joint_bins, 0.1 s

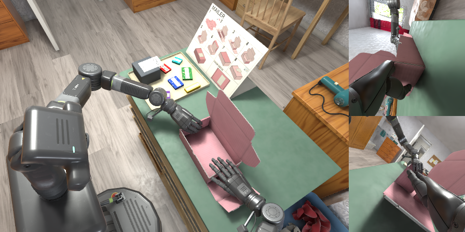R joints 75 43 -75 70 141 -68 -92, 535 -138 -4, -4 49 -87, -11 86 49, 29, tips 55 104 75, 26 144 96, 4 153 103, -18 145 98, -40 120 87. L joints 75 56 -79 103 109 -22 -83, 562 124 25, 62 -27 -74, 10 96 -27, 4, tips 14 -37 122, 20 -55 123, 4 -58 123, -12 -61 121, -27 -65 109. Torso joints 155. Base. Camera 241 -258 876, 27 48 -84, 87 -49 0

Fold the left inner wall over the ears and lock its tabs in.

128 128 128 128 128 128 128 70 128 128 128 128 128 128 128 128 128 128 128 128 128 128 128 130 128 126 129 125 128 131 1 128 128 128 128 128 128 128 128 128 128 128 128 128 128 128 128 128 128 128
